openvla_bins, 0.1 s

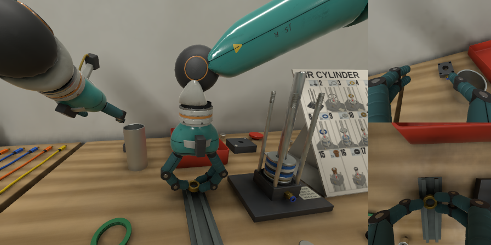R 20 139 297, -1 95 30, 99 -4 15, 17, tips 0 -18 129, 12 16 130, -12 16 130. L -209 -22 362, -15 26 95, 96 28 8, 74, tips 0 46 146, 12 -45 147, -12 -45 147. Base. Head -9 17. Camera 241, 0 -96 -30

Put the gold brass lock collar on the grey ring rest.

128 130 129 128 128 128 5 128 128 128 128 128 128 128 128 128 128 128 128 128 128 128 151 128 128 128 128 128 128 128 128 128 128 128 128 128 128
